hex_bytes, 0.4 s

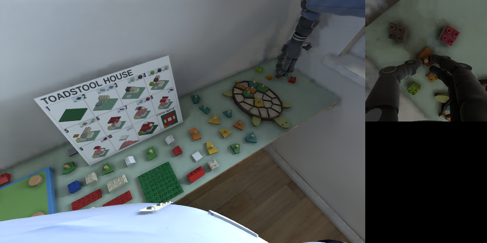R 548 581 757, 0 100 -1, -5 -1 -100, 18, tips 0 -21 177, 15 20 179, -15 19 178. Base. Camera 613, 0 82 58, 100 0 0

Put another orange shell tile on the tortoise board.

800800800800800800FC180087F80180078380180079C801800800800
